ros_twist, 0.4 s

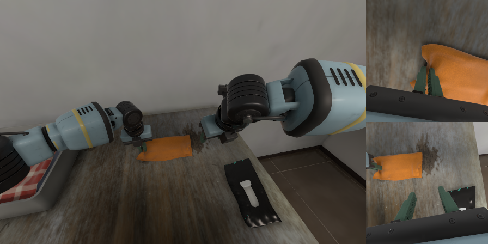R 529 -92 941, 41 13 -90, 30 -95 0, 50. L 616 178 774, 8 -3 -100, 20 -98 5, 7. Base. Head 0 40. Camera 216 0 1268, 76 0 -64, 0 -100 0

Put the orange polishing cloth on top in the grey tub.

right_twist: {linear: {x: 0.000, y: 0.000, z: 0.000}, angular: {x: 0.00, y: 0.00, z: 0.00}}
right_gripper: {position: 0.050}
left_twist: {linear: {x: 0.002, y: -0.007, z: 0.017}, angular: {x: -0.02, y: 0.00, z: 0.00}}
left_gripper: {position: 0.008}
cmd_vel: {linear: {x: 0.000, y: 0.000}, angular: {z: 0.000}}
head: {pan: 0.00, tilt: 0.00}
